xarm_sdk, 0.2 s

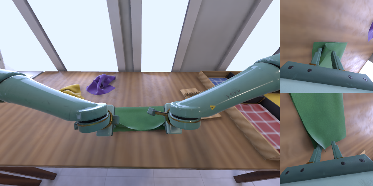R 478 -124 27, 45 0 -89, 89 0 45, 32. L 470 127 26, 45 0 -89, 89 0 45, 32. Base. Head 0 42. Camera 228 0 433, 74 0 -67, 0 -100 0
right.set_servo_cartesian([478.1, -124.0, 27.3, 153.3, -0.1, 90.0])
right.set_gripper_position(250)
left.set_servo_cartesian([470.1, 127.2, 26.2, 153.5, 0.2, 90.1])
left.set_gripper_position(250)
base.move(0.0, 0.0, 0.0)
head.move(0.0, 42.0)

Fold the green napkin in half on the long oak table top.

right.set_servo_cartesian([478.8, -124.3, 27.9, 154.6, -0.1, 90.0])
left.set_servo_cartesian([471.0, 127.3, 27.4, 154.5, 0.2, 90.1])
base.move(0.0, -0.1, 0.0)
head.move(0.1, 42.0)
